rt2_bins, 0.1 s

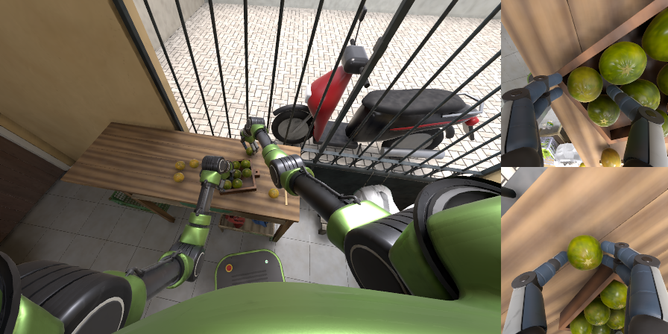R 731 -99 37, -11 -9 -99, -76 -63 14, 46, tips 0 -32 145, 12 32 146, -12 32 146. L 516 56 52, -11 9 -99, 75 -64 -14, 65, tips 0 42 145, 12 -40 146, -12 -40 146. Base. Camera 104 -10 845, 53 -8 -85, -15 -99 0

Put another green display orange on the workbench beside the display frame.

0 128 128 128 128 128 128 191 128 128 128 128 128 128 128 128 128 128 128 128 128 128 128 122 128 128 128 128 128 128 128 128 128 128 128 128
